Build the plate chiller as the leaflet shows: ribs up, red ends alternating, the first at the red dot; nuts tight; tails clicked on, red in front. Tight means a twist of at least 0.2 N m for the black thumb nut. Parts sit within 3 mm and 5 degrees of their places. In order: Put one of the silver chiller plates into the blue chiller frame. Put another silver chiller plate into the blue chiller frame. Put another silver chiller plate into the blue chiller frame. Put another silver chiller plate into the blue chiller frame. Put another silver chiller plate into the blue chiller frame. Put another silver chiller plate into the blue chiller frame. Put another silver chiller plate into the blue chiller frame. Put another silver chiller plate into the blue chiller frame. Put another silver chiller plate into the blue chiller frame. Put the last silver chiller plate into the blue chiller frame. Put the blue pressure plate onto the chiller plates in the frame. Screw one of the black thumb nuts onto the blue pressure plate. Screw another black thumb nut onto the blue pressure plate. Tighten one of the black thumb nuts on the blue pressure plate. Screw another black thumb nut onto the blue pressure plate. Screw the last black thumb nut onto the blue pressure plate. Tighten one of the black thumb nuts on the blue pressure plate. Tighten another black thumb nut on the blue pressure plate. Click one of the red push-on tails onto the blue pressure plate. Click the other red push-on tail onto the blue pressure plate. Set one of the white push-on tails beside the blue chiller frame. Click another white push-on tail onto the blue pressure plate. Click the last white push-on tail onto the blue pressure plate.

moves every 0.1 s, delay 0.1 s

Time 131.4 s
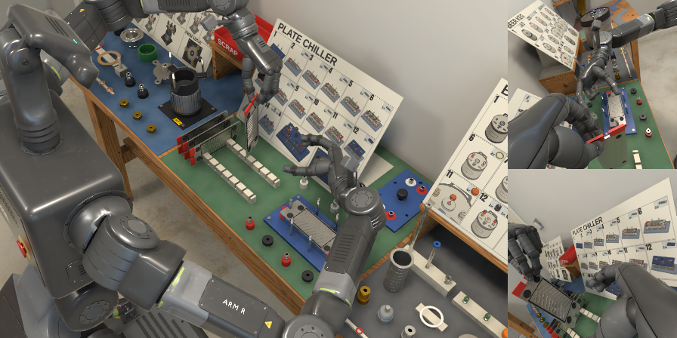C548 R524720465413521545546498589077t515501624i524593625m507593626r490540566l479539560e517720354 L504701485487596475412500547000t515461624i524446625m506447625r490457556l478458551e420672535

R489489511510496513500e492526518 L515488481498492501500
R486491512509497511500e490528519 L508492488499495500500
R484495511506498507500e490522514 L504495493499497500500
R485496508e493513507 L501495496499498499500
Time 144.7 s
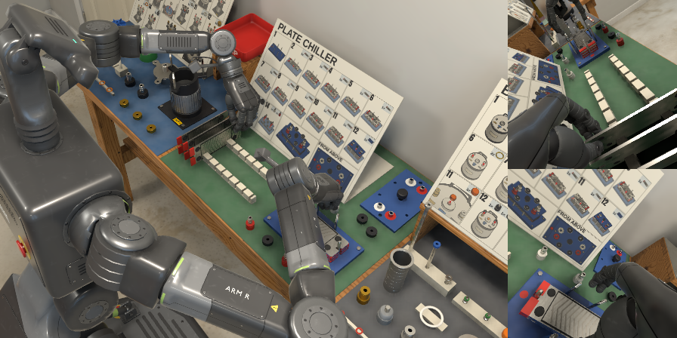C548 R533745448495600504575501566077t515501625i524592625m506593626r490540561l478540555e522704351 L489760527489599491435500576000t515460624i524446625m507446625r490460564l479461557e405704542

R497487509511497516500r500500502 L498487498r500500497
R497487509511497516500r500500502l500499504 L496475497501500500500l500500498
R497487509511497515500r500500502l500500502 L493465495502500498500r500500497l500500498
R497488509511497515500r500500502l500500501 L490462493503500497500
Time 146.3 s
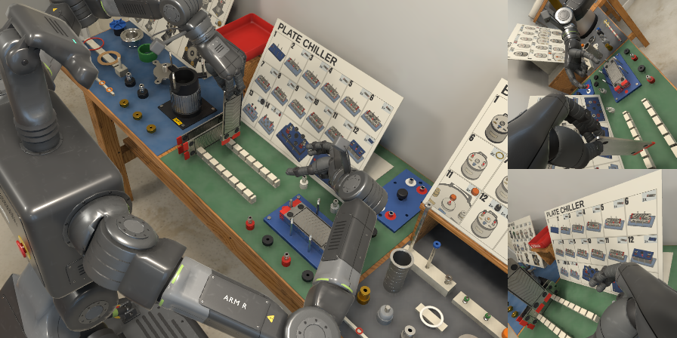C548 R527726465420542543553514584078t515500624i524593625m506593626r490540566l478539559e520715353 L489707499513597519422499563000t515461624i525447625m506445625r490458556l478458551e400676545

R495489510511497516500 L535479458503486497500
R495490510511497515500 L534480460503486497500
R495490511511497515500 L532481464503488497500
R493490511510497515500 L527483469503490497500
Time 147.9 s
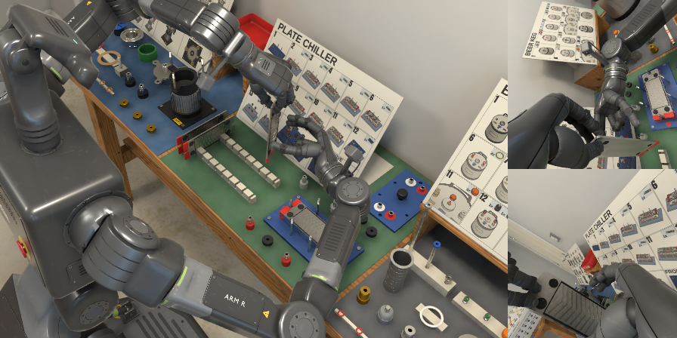C548 R517717476409495541541508591077t515501624i523592625m506593626r490540566l478539559e516729365 L511696476512595529408500539000t515461624i524447625m506446625r490457556l478458551e428661527

R492499504502500499500
R490498506502500498500i500498500m500499499
R491497506502500498500t500507500i500496500m500497499r500500498l501500499
R491498505502500499500t500501500i500499500m500499500r500499500l501500500
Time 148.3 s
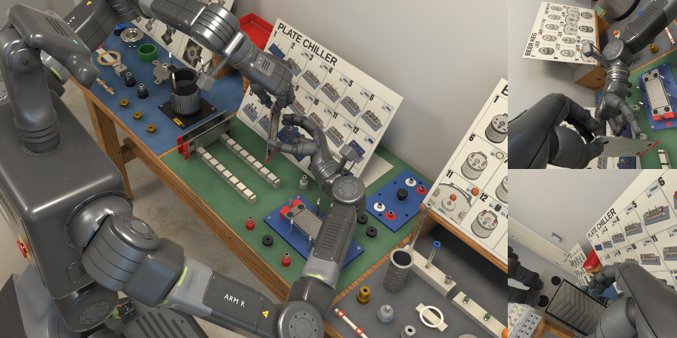C548 R515717478409496541541505591067t515506624i523588625m506589625r490540566l478539559e515731366 L511696476512595529408500539000t515461624i524447625m506446625r490457556l478458551e428661527

R492498505502500499500r500500501
R495498503i500502500r500500501l500500501
hold
R498499500
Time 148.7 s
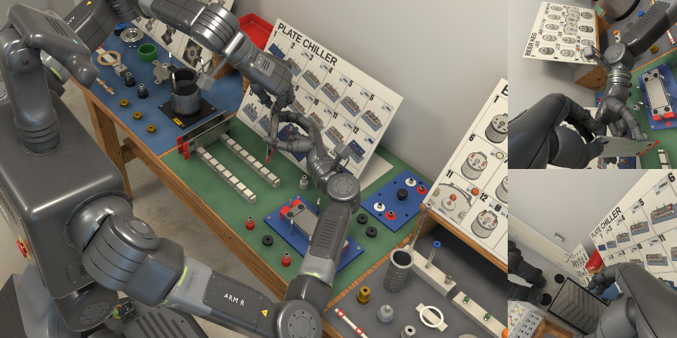C548 R513717479409496541541503591067t515506624i523588625m506588625r490540566l479539560e515731367 L511696476512595529408500539000t515461624i524447625m506446625r490457556l478458551e428661527

hold
Rt500503500i500497500m500497500
Rt500505500i500494500m500495500
Rm500495500
Rt500504500i500495500m500495500
Rt500504500i500495500m500495500
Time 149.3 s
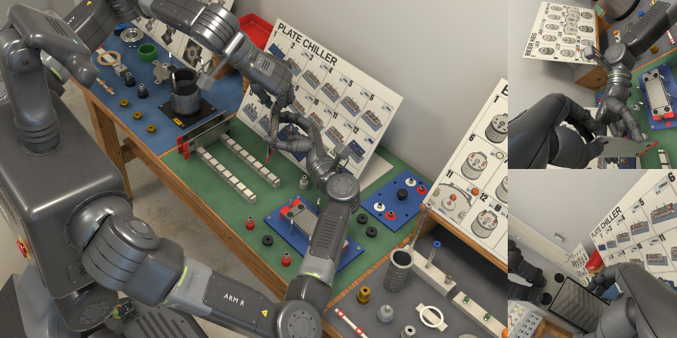C548 R513717479409496541541503591058t515510624i523583625m506583626r490540566l479539560e514731367 L511696476512595529408500539000t515461624i524447626m506446625r490457556l478458551e428661527

Rt500499500i500495500m500495500
Rt500503500i500499500m500499499
Rt500509500i500498500m500498499r500500498l500500498
Rt500514499i500497500m500497499r500500497
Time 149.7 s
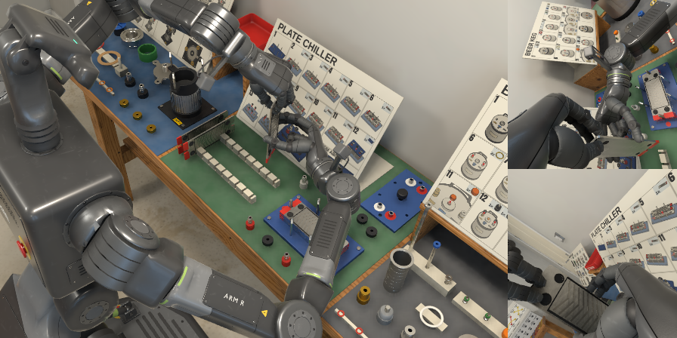C548 R513717479409496541541503591057t515509624i524580625m506581625r490540566l479539560e514731367 L511696476512595529408500539000t515461624i524447626m506446625r490457556l478458551e428661527

Rt500512499l501500497
Rt501512499i500494500m500494499r500500497
Rt501511499r500500497l501501497
Lt501486495
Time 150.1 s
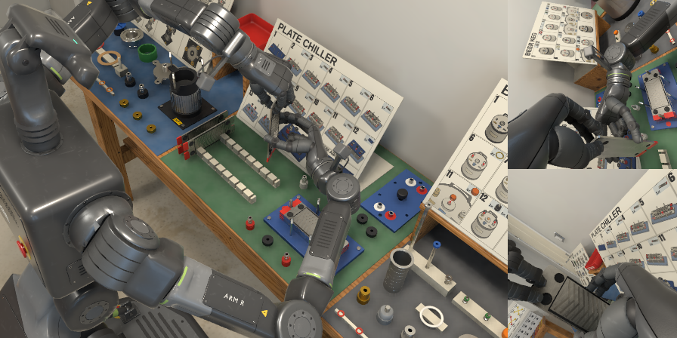C548 R513717479409496541541503591055t515512624i524581626m506581625r490540563l479539557e514731367 L511696476512595529408500539000t515461624i524447626m506446625r490457556l478458551e428661527

Ri499494499r500500497l500500498
Rr500500497l500500498
hold
Rr500501497l500501498
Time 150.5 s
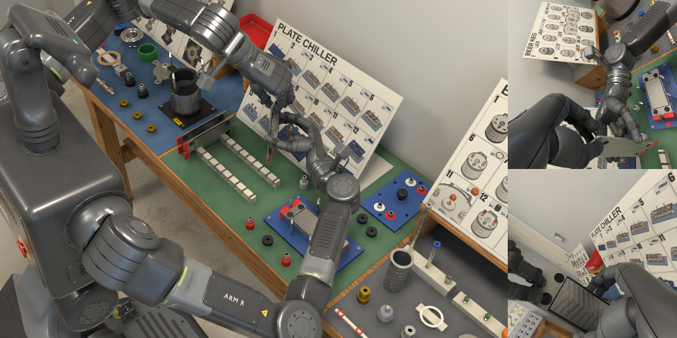C548 R513717479409496541541503591055t515511624i523581625m506581625r490540559l479540554e514731367 L511696476512595529408500539000t515461624i524447626m506446625r490457556l478458551e428661527

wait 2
R499499501r500501499l500501499
R498500501
hold
Rr499501499l500500499
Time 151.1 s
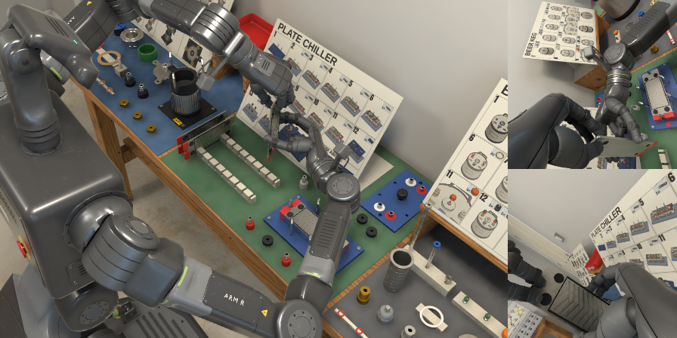C548 R513717479409496541541503591055t515511624i523581625m506581625r490541557l478542552e514732367 L511696476512595529408500539000t515461624i524447626m506446625r490457556l478458551e428661527

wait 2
L498495500t501493498i499503499m500503499
L498491500t500499500i500501500m500501500
L499483499t500501500i500499500m500499500
R499499500500501499500 L499477499t500501500i500498500m500498500
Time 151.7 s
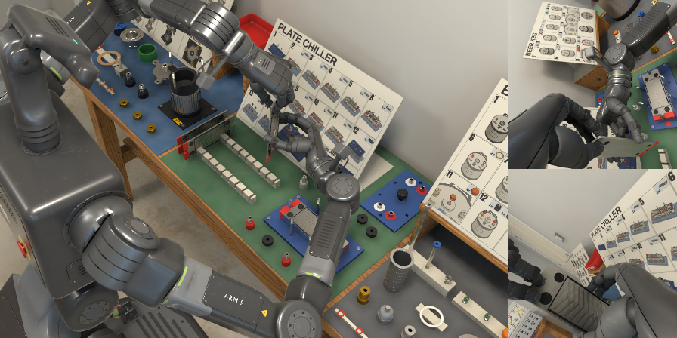C548 R512717479409496541541503591055t515511624i523581625m506581625r490542556l478542551e514732367 L511694476512595529408500539001t515462625i524446626m506446626r490457556l478458551e428659526

R501500497498501496500 L498476499t500503500i500497500m500497500
R503502493495502493500 L496480501t500506500i500493500m500493500r500501502l500501501
R506504489492503489500 L489489506499501500500r500502506l501502505e490494505
R507506487490503486500 L480496512499503501500r500502504l500502504
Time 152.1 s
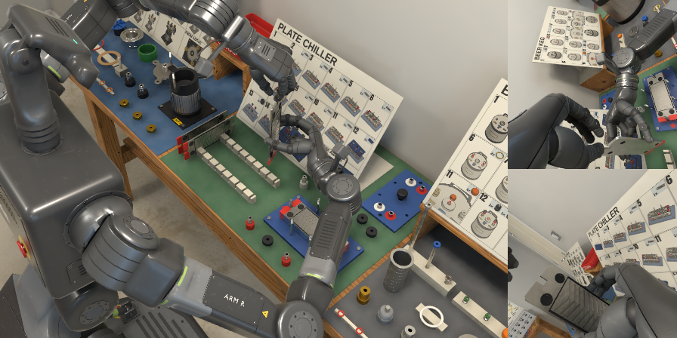C548 R514719477410504543543505590055t514511624i523581625m506581625r490542556l478542551e516728363 L510685476512595529408500539009t515465625i524442626m506441626r490457557l478458551e426656526

R508506486489504484500 L469499519498505501500r500502507l501502506
R506506486489504484500 L462499523498507501500r500501505
R507507486489504484500 L458500526497508502500l501501504
R506508486488504484500e506475484 L458501526497508502500r500500502
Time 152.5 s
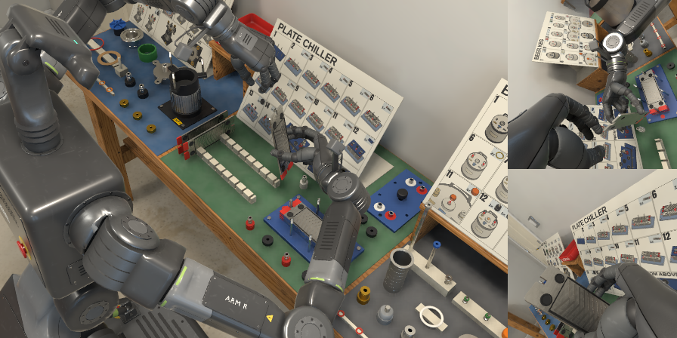C548 R518723472416530545550508586055t514511624i523581625m506581625r490542556l478542551e519719356 L497685483513596525411500546014t515467624i524439626m506439626r490460564l479461558e413660536

R508507486488504484500e505475486 L459500526498507502500
R508506487489504485500e504478488 L460500525498507502500r500500501
R508507486489504485500 L459502525498508503500
R507509486489504484500 L459508525497508503500
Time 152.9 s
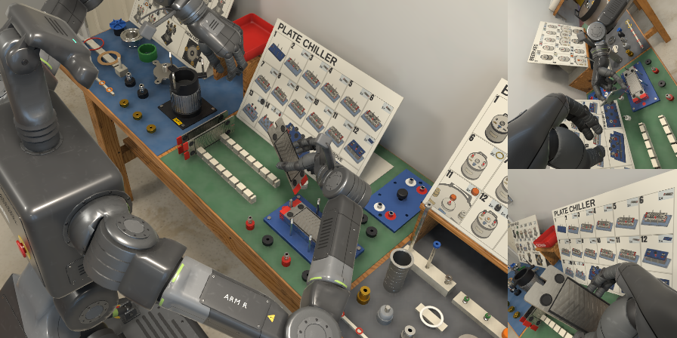C548 R522728466428555543557510582055t514511624i523581625m506581625r490542556l478542551e520709350 L481686494514597521417500556014t515468624i524439626m506439626r490460566l479461559e396667544

R507508487489503484500 L463516523497508502500e458519511
R506509487488504484500 L468526520498507502500
R506509487488504484500 L475536515498506502500
R506509487489504484500 L483542510498505502500
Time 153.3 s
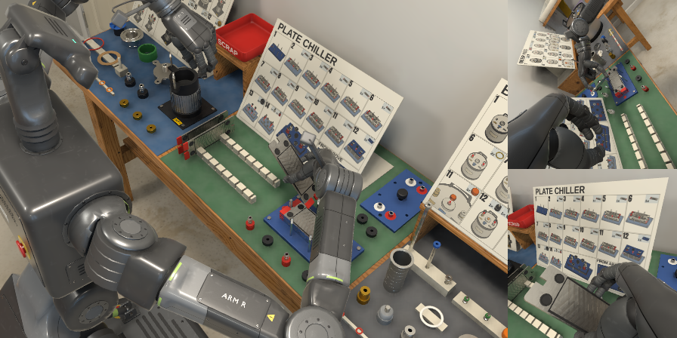C548 R525733460446576536564510577055t514511624i523581625m506581625r490542556l478542551e521704347 L467694503513598516423500564014t515468624i524439626m506439626r490460566l479461559e380676548

R506508488489504485500t503512499r500501500 L488545507498505502500
R505509488488504485500 L490546505499505501500
R506509487488504484500 L490545505499505501500
R506509487489503484500 L490543505499504501500e482516499
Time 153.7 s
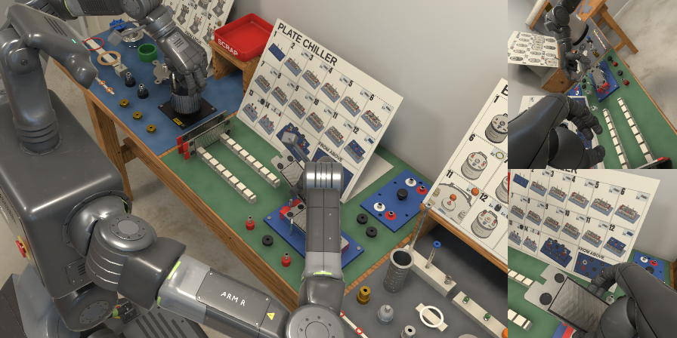C548 R529738455466591524570507571055t516511624i523581625m506581625r490543556l478542551e521702347 L462713506512598513428500570014t515468624i524439626m506439626r490460566l479461559e372686548

R506509487489503484500 L490544505499504501500e483514498
R506509487489504485500t500511499 L490544504499504501500e485514498
R505509488489504486500 L492545504499504501500
R504511490490503487500 L494545503499503501500
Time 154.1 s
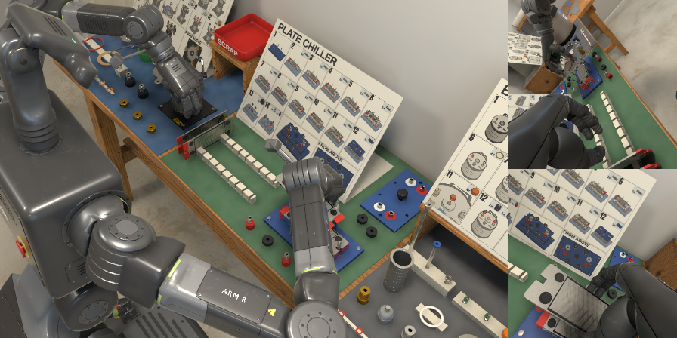C548 R533743449488599510575502566055t516511624i523581625m506581625r490543556l478542551e522702348 L458732508511599510433500574014t515468624i524439626m506439626r490460566l479461559e366692547

R503514493493502490500 L496540502499502500500
R502519495495501493500 L497535500
R501518497497501496500 L498523499
R500514498 L499515499
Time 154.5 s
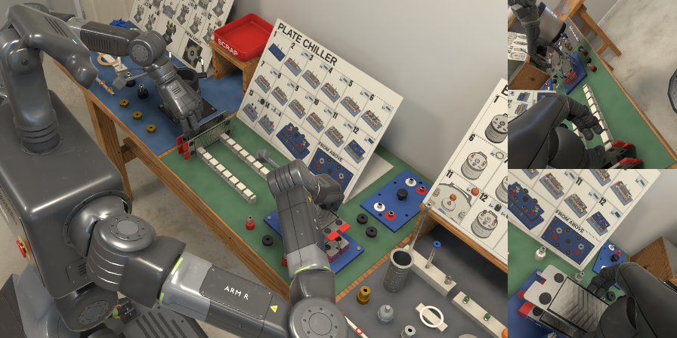C548 R535750446501600501577499564055t516511624i523581625m506581625r490543556l478542551e522705350 L457748508510599509435500576014t515468624i524439626m506439626r490460566l479461559e364697546

R499508499 L499507500
R499504499 L499504500
Rt499511499
hold
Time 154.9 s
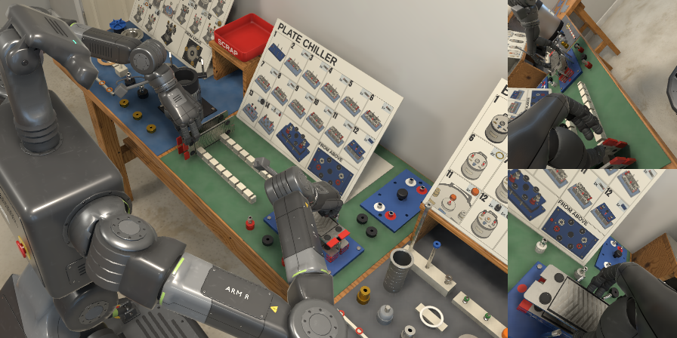C548 R535754446502600500577498564055t516511624i523581625m506581625r490543556l478542551e522706350 L457752509511599509435500576014t515468624i524439626m506439626r490460566l479461559e364698546

R500498500
hold
hold
hold
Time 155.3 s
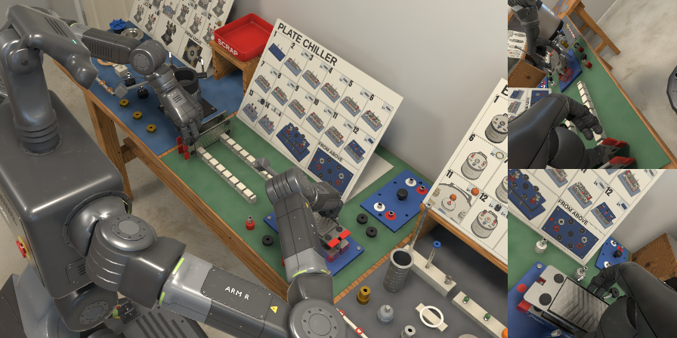C548 R535754446502600500577498564055t515511624i523581625m506581625r490543556l478542551e522706350 L457752509511599509435500576014t515468624i524439626m506439626r490460566l479461559e364698546

R499498499
R499497499 L500499499
hold
R500498499
L499499499
hold
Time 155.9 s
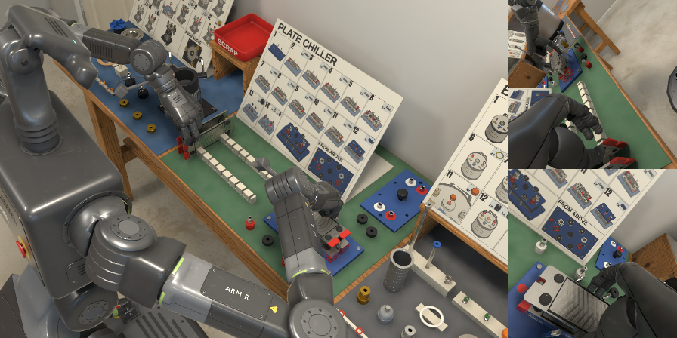C548 R535753446502600500577498564055t515511624i523581625m506581625r490543556l478542551e522706350 L457752509511599509434500576014t515468624i524439626m506439626r490460566l479461559e364698546

R500499499501500501500 L499500499
R501500499502500503500 L500502499500501500500
R501500498502500503500 L500504499
R500500498 L500505499
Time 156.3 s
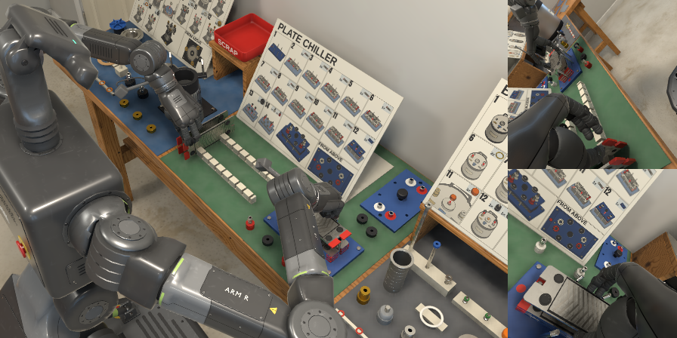C548 R535754445499600502577499564055t515511624i523581625m506581625r490543556l478542551e521705349 L457752508511599509435500576014t515468624i524439626m506439626r490460566l479461559e365698546

R500501499 L500504500
R500501500 L500504500
R500501500 L500504500
R499501499 L500504499
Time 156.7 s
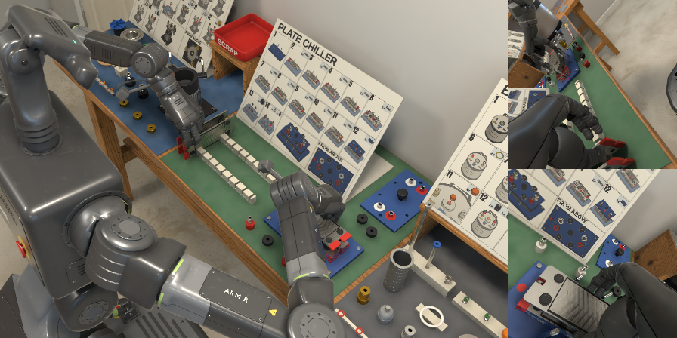C548 R536755445498600503577500564055t515511624i523581625m506581625r490543556l478542551e521706349 L457755508511599509435500576014t515468624i524439626m506439626r490460566l479461559e365699546

R498501499 L500504500
R499501500 L500504500
R499501500e500498500 L500504500
R499502500e500498500 L500504500
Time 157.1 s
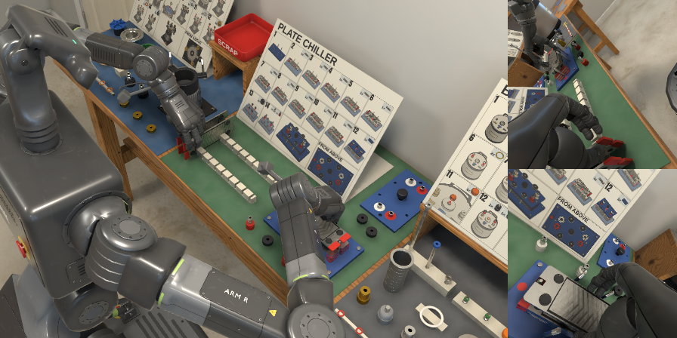C548 R535756445499600503577499564055t515511624i523581625m506581625r490543556l478542551e521706349 L458757508511599509435500576014t515468624i524439626m506439626r490460566l479461559e366700546

R500503500e500499499 L500504500
R500506500 L500504500
R499507499 L500503500
R499507499 L499502500
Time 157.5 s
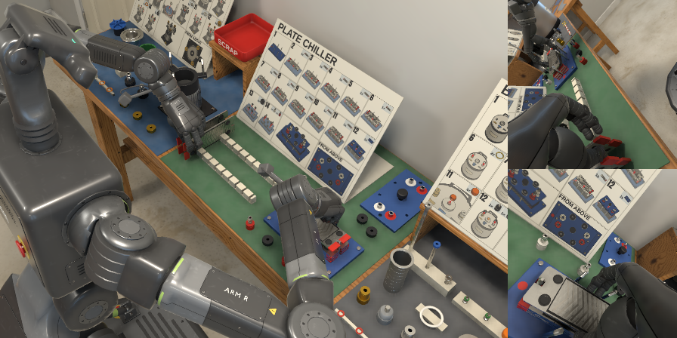C548 R536758445499600503577499564055t515511624i523581625m506581625r490543556l478542551e521706349 L458759509511599509435500576014t515468624i524439626m506439626r490460566l479461559e366701546

R499505499 L499501500
R499503500 L499501499
hold
hold
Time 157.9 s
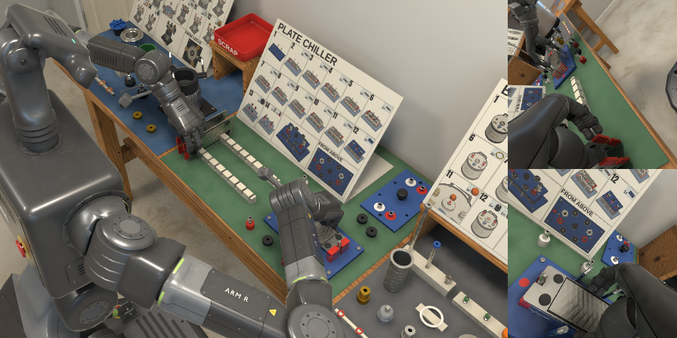C548 R535761445499600503577499564055t515511624i523581625m506581625r490543556l478542551e520707349 L458760509511599509435500576014t515467624i524439626m506439626r490460566l479461559e366701546

Lt500501500
R500499499
hold
Rt500506500i500497500m500498500 L499499500t500495500i499506500m501506500
Rt499500500i499500500m500499500 L499499501
Rt500499500i500501500m500501500 Li500506500m500506500
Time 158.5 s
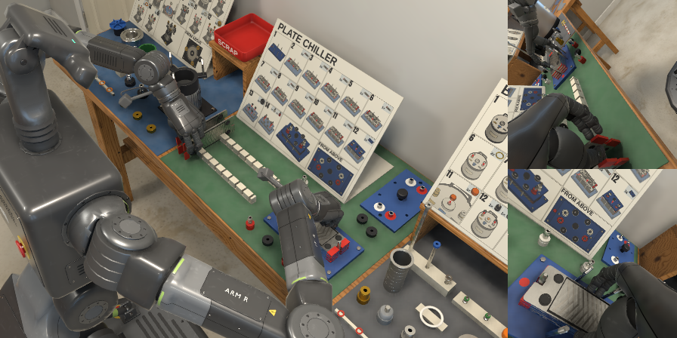C548 R535761445499600503577499564055t515511624i524581625m506581625r490543556l478542551e520707349 L458760509511599509435500576010t515466624i524441626m506441626r490460566l479461559e366701546

Rt500499500i500502500m500502500 L499499500t500495500i500506500m500506500
R499493499t500498500i500503500m500503500 Lt500496500i500505500m500506500
R499481499t500497500i500503500m500503500 Lt500499499i500502499m500501499
R499469500502499502500t500492500i500508500m500508500r500499504l500499503 Lt501494498i499503498m499502498r500500499
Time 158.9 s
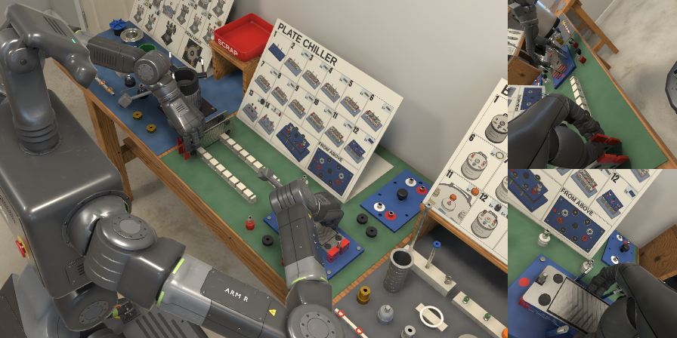C548 R535759445499600503577499564060t515509624i523583625m507583625r490543556l478542551e521706349 L458760509511599509435500576001t515463625i524447626m507447627r490460566l479461559e366701546

R498460501504498505500i500509500m500509500 Lt501488495i498505497m499504496r500500497l500500498
R497463503506497507500r500498507l501498506 Lt502486495m499505497l501500497
R497474505508496510500l501499504 Li499506498r500500497
R497484506509496513500r500501503l500500503 L500492500i499507498m500506498r500500497l501499497
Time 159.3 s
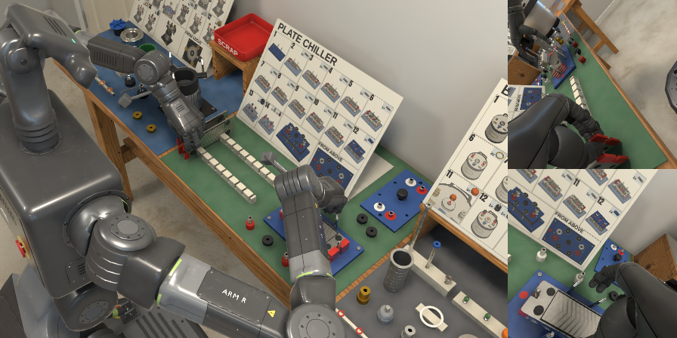C548 R534745446491599509575501567076t515501625i523592625m507592625r490541561l478540555e521702346 L458760509511599509435500576000t515461624i523447625m506447625r490460563l479461557e366701546

R497488507510496513500r500500502l500500502 L501482500r500500497
R496489507511496513500r500500502 L502472502499500501500t501488496m500506497r500500497l500500498
R495488506511496513500r500499503 L504466505498500502500r500500497l500500498
R495488506511496513500r500500501l501500501 L509462508497500503500e511485504
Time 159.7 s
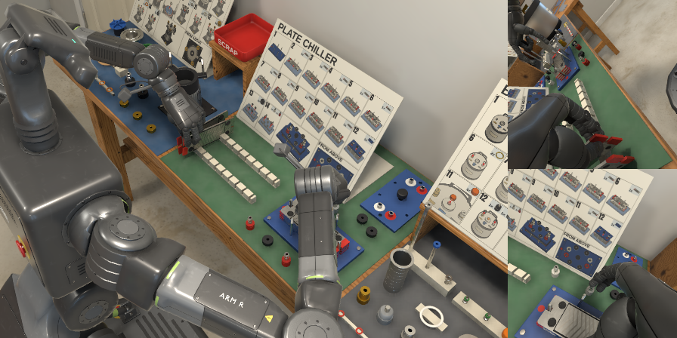C548 R533740450472593522570505571077t515501624i523593625m507593625r490541565l478540558e519701343 L458752510510599508435500576000t515462624i524447626m507447625r490460560l479461554e366698547

R495488507511496513500r500499501l501500501e499498497 L513460510496500505500
R495490507510496513500 L516460513495500507500r500499498l500499498
R496489507510496512500 L519460516494500507500
R496490508511496513500 L520459517494500508500
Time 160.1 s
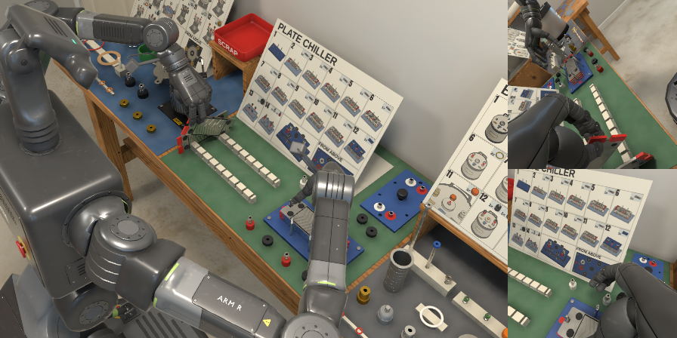C548 R530735453454583533565506576077t515501624i523593625m507593625r490540566l479539559e519701342 L464737514502600501435500576000t515462624i524448626m506447625r490460558l479460552e375693548

R496489508511496513500 L520458517493500508500
R496490507511496513500 L520457510493499508500t503487495r500499499l500499499
R495490507511496512500 L521456500493497508500
R495490507510496512500 L524461486494494507500e534481495
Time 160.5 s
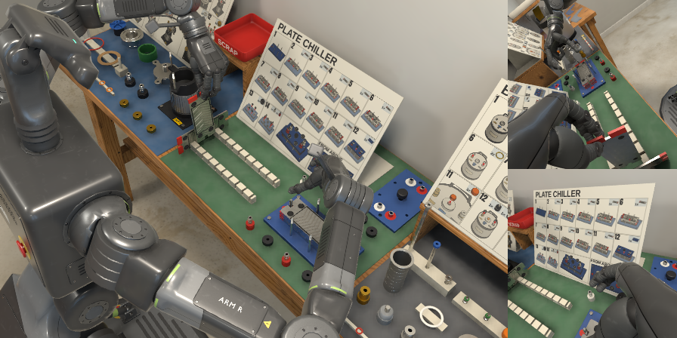C548 R528731457438567541559505581077t515501624i523593625m507593625r490540566l479539559e519705343 L472719519491599491434501575000t515462624i524448626m506447625r490459557l478459551e390687548

R495489508510495513500 L529472472496491504500t502487496r499498499l500499500e531484494
R495489508511495513500 L532480463497488503500e529487493
R495490507511496513500 L533484459497487502500e531487491
R495490507510496513500 L533482460497488501500
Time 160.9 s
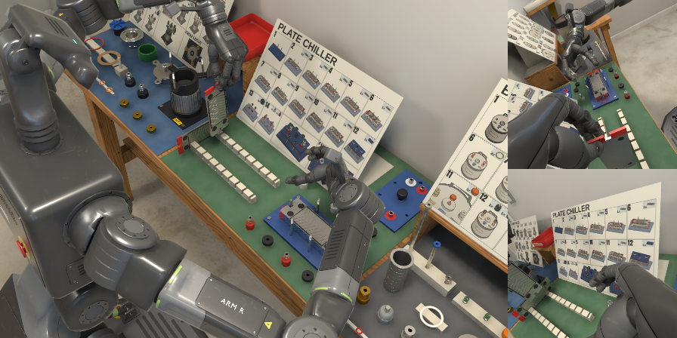C548 R526726461425548545553503585077t515501624i523593625m507593625r490540566l479539559e519711347 L484709507486597483425500566000t515462624i524448626m506447625r490457556l478458551e403681545

R494489508510496513500 L532481460497488501500
R494490508510496513500 L532482462497487502500
R494490509511496513500 L532483462498488502500
R494491509511496513500 L529484464498489501500e527482483
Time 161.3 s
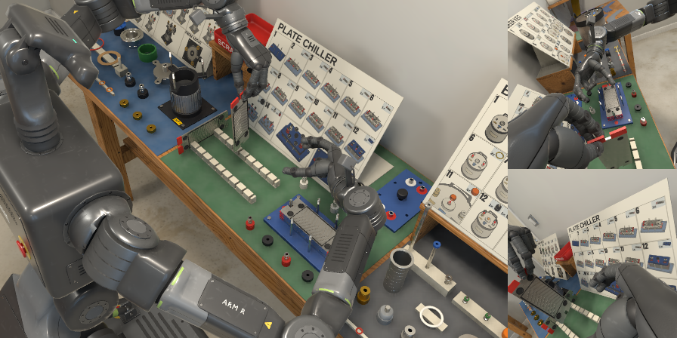C548 R524721464415526546547500588077t515501624i523593625m507593625r490540566l479539559e518719352 L499702491486596476414500551000t515462624i524447626m506447625r490457556l478458551e416675538

R494490509510496512500 L525485468498490501500
R491490510509496511500e494521518 L519488476498492501500
R486491512508496510500e491524518 L513491484498494500500i498506497m499504498
R484493511506497508500e491522515 L507494492
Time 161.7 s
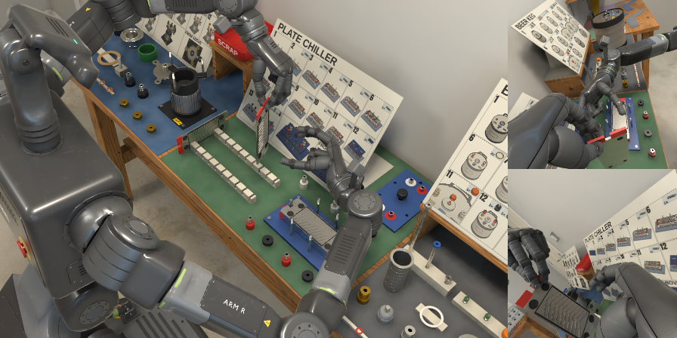C548 R521717468410504543543494590077t515501624i523593625m507593625r490540566l479539559e515727359 L509697478487595472408499540000t515462624i524447626m506447625r490457556l478458551e424670532

R485495508e493516508 L503496496
R488497505501500501500 L500497498500499500500
R492499502
R495498501
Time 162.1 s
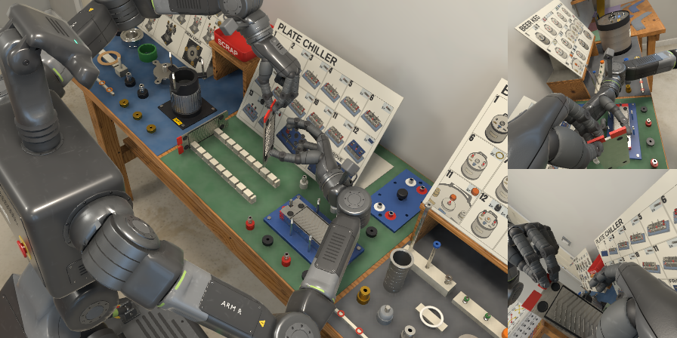C548 R516716471409498541542493591077t515501624i523593625m507593625r490540566l479539559e513732361 L511696476488595471407500538000t515461624i524447625m506447625r490457556l478458551e425669532

R497499501
hold
hold
L499498500
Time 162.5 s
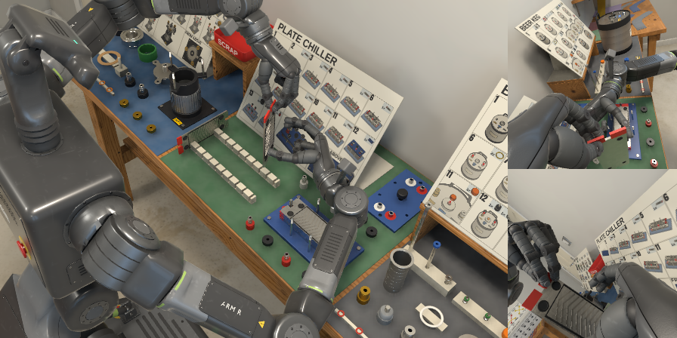C548 R516716471409498542542493591077t515501624i523593625m507593625r490540566l479539559e513732361 L511696476488595471407500538000t515461624i524447625m506447625r490457556l478458551e425669532

hold
hold
R498499500
hold
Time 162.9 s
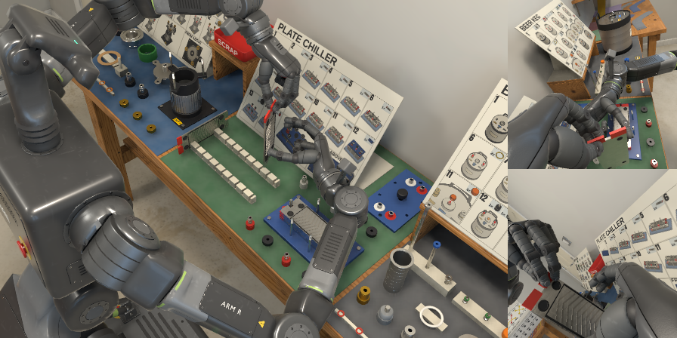C548 R516716471409498542542493591077t515501624i523593625m507593625r490540566l479539559e513732361 L511696476488595471407500538000t515461624i524447625m506447625r490457556l478458551e426669532

hold
R494499501t500505500i500495500m500495500
R491499503500500501500
R489499504t500501500i500499500m500499500
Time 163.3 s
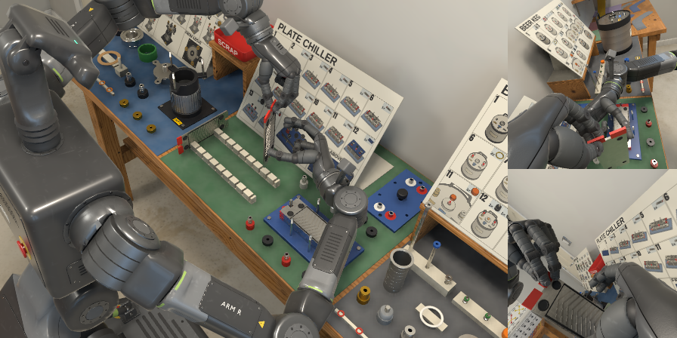C548 R514716471409498541541493591073t515503624i523590625m506591625r490540566l479539559e513732361 L511696476488595471407500538000t515461624i524447625m506447625r490457556l478458551e426669532

R489499504t500505500i500497500m500498500r500500499
R490500503t500501500i501499500m500499500r500501500
R491500503t500505500i500497500m500497500
R494499502t500499500i501500500m500499500
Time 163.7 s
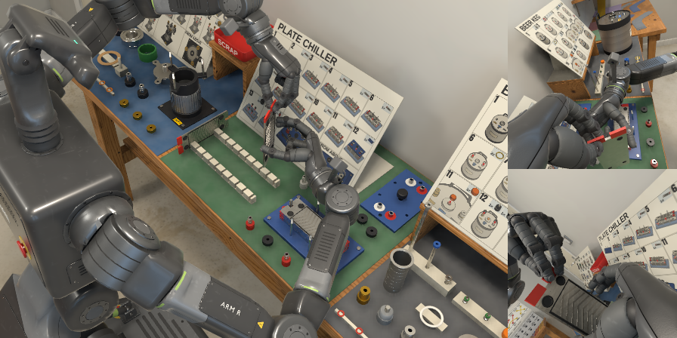C548 R511716473409497542542493591066t515507624i524587625m506588625r490540566l479539559e512733361 L511696476488595471407500538000t515461624i524447625m506447625r490457556l478458551e426669532

hold
Ri500501500m500501500
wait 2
R499499500
Lt502487495m500504499
R499499500
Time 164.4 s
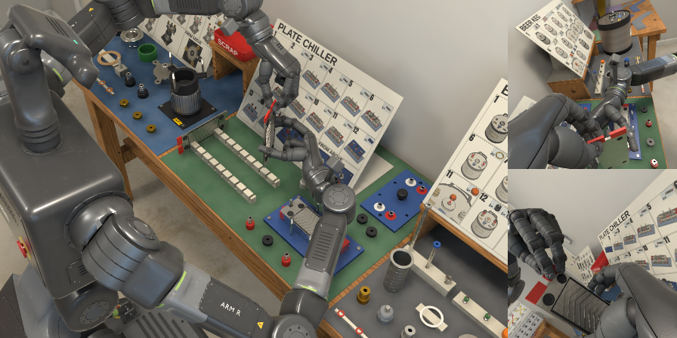C548 R510716473409497542542493591067t515506624i524588625m506588625r490541566l479540559e512733361 L511696476488595471407500538000t515461624i524447625m506447625r490457556l478458551e426669532

hold
hold
Rt500505500i500494500m500495500
hold
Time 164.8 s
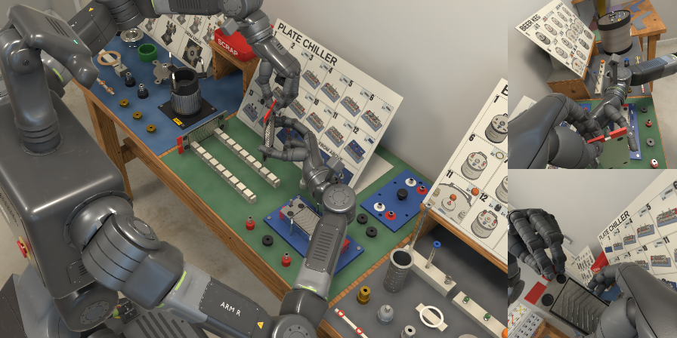C548 R510716473409497542542493591067t515506625i524588625m506588625r490541566l479540559e512733361 L511696476488595471407500538000t515461624i524447625m506446626r490457556l478458551e426669532

Rm500495500
Rt500504500i500495500m500495500
Rt500504500i500495500m500495500
Rt500499500i500499500m500495500
